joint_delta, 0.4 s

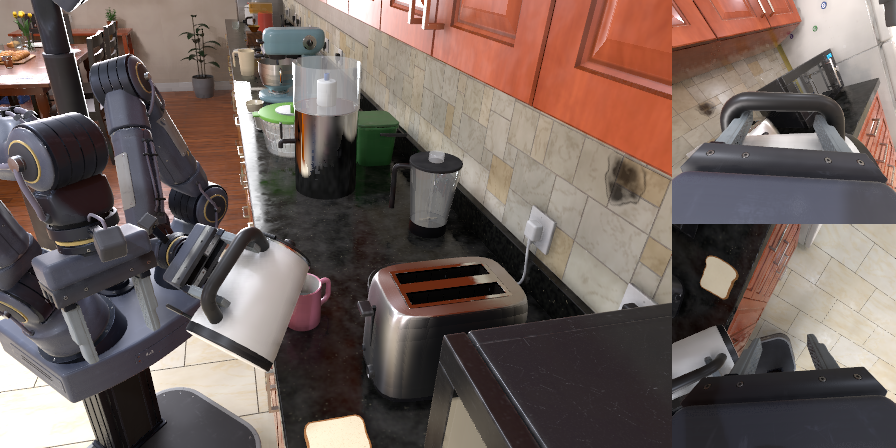R joints -13 9 -4 77 -23 88 17, 457 -275 283, 17 -3 -98, -17 -98 0, 66. L joints -92 44 -39 126 63 -64 -57, 433 -56 234, 99 -3 10, 4 -83 -56, 88. Torso joints 505. Camera 897 -505 685, -46 74 -49, 84 54 2

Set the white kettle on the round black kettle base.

R500500500501500499500500 L499499499500498498498522
